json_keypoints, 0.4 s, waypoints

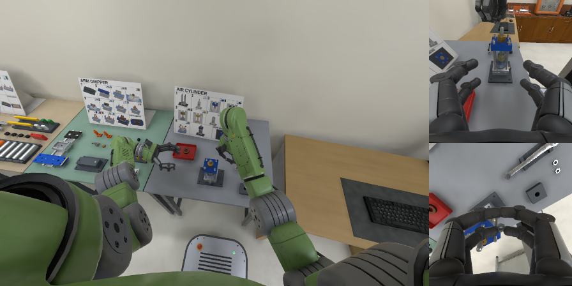R 493 0 184, -1 -1 -100, -56 -83 1, 0, tips 18 -5 129, 18 4 129, -18 12 131, -18 -11 131. L 461 259 160, 0 -97 -26, -100 0 0, 72, tips 18 44 147, 18 -44 147, -18 -43 147, -18 44 146. Base. Camera 106 12 825, 58 8 -81, 14 -99 0
{"right": {"points": [493.8, 1.2, 304.5, 498.7, 8.2, 184.4, 487.4, -8.3, 184.6], "thumb": [18.0, -5.1, 129.0], "index": [18.4, 4.3, 129.1], "middle": [-18.4, 12.1, 131.1], "ring": [-18.4, -11.3, 131.3]}, "left": {"points": [461.0, 374.5, 190.5, 414.9, 258.5, 159.7, 507.1, 258.5, 159.7], "thumb": [18.4, 44.0, 146.6], "index": [18.4, -44.2, 146.7], "middle": [-18.4, -43.4, 146.9], "ring": [-18.4, 44.3, 146.4]}, "base": [0.0, 0.0, 0.000]}

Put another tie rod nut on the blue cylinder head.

{"right": {"points": [498.9, 45.8, 300.7, 501.8, 54.4, 180.7, 495.5, 35.4, 180.8], "thumb": [18.0, 12.9, 114.1], "index": [18.4, -22.7, 104.1], "middle": [-18.4, -19.9, 104.1], "ring": [-18.4, 20.6, 104.1]}, "left": {"points": [461.2, 374.7, 190.3, 415.2, 258.7, 159.6, 507.1, 258.7, 159.6], "thumb": [18.4, 43.9, 146.6], "index": [18.4, -44.3, 146.7], "middle": [-18.4, -43.7, 146.9], "ring": [-18.4, 43.9, 147.2]}, "base": [0.0, 0.1, 0.000]}
